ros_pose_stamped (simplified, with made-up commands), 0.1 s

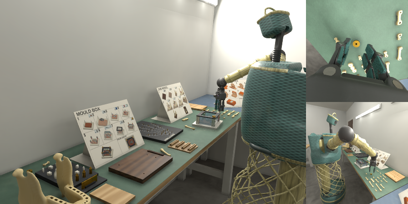R 607 -513 933, 0 -1 -100, 87 -50 0, 44. Base. Camera -397 1608 1487, 62 -75 -22, -76 -65 4
pose: {position: {x: 0.6069, y: -0.5132, z: 0.9326}, orientation: {x: 0.865, y: 0.502, z: -0.003, w: 0.003}}
gripper: {position: 0.0438}
base: {forward: 0.0000, left: 0.0000, turn_left: 0.000}

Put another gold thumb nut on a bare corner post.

pose: {position: {x: 0.6065, y: -0.5132, z: 0.9250}, orientation: {x: 0.865, y: 0.502, z: -0.001, w: 0.004}}
